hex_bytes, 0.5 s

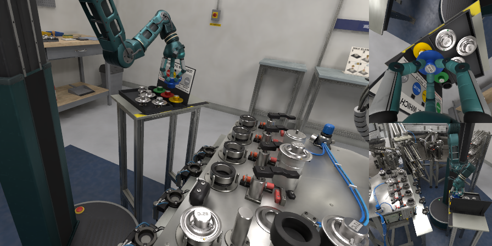R -32 251 976, 0 100 0, -91 0 41, 22, tips 0 -20 151, 17 10 151, -16 9 151. Base. Camera 338, 4 43 90, 100 -10 0

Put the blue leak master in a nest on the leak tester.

BB43417BD7ED7FB915F3080080080080A7F1800800800800800800800
